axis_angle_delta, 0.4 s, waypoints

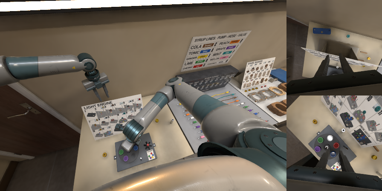R 300 -3 150, 7 8 -99, 63 -77 -2, 40. L 598 119 306, -1 0 -100, 37 -93 0, 40. Base. Camera 131 -21 809, 62 -18 -76, -28 -96 0

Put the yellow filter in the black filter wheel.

right position: 3.4 -13.5 -3.7; rotation: -0.07 0.15 -0.99 17.9
left position: 7.7 -6.9 -7.9; rotation: -0.01 -0.05 -1.00 14.3; gripper: 4.7
base: 0.0 0.0 0.0
